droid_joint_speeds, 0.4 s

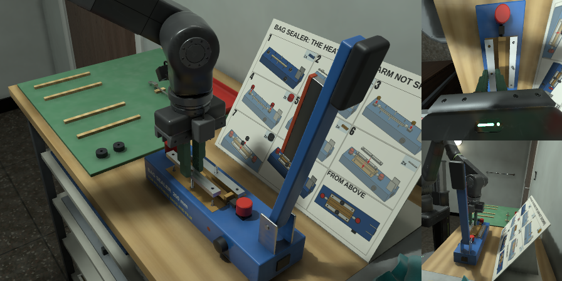R joints -74 44 78 0 58 69, 273 505 102, 0 0 -100, -9 100 0, 15. Torso joints 472. Base. Camera 816 198 571, -70 45 -55, 53 85 1

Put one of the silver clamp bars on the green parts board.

[-0.17, -0.17, 0.16, 0.00, 0.01, 0.17, 1.00, 0.000, 0.000, 0.000, 0.000]
